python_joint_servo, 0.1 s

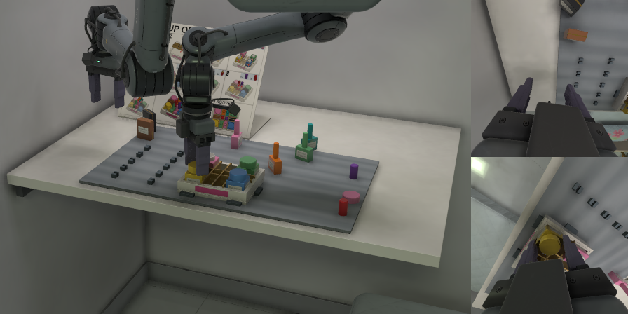R joints 42 -16 -98 67 -76 -45 62, 210 161 73, 0 0 -100, 95 32 0, 53. L joints 11 3 15 89 0 -100 -53, 481 367 143, 0 0 -100, -61 -79 0, 66. Torso joints 586. Base. Camera -1319 312 767, 90 -14 -40, -14 -99 3
right.servo_j([0.731, -0.282, -1.717, 1.173, -1.321, -0.779, 1.087])
right.gripper.move(0.053)
left.servo_j([0.187, 0.052, 0.260, 1.545, 0.004, -1.742, -0.925])
left.gripper.move(0.066)
torso.move(0.586)
base.move(0.000, 0.000, 0.000)

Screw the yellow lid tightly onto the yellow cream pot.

right.servo_j([0.801, -0.303, -1.810, 1.189, -1.286, -0.681, 0.702])
